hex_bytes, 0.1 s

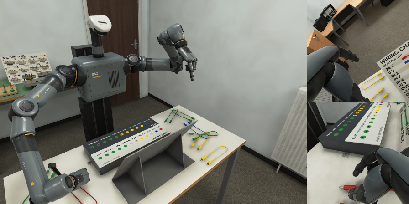R -353 725 596, -52 75 40, 73 14 67, 15, tips 17 25 123, 25 68 125, 6 44 75, -13 40 66. L 169 308 897, 0 100 0, -63 0 77, 71, tips 17 13 122, 29 -105 124, 6 -44 75, -13 -40 67. Base. Camera 763, 1 46 89, 100 -2 0

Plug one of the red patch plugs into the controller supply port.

7E88048507FE811813E378017EC80D80C82E809800800800800800800800800800800800800437800800800800800800800800800800800800800800800
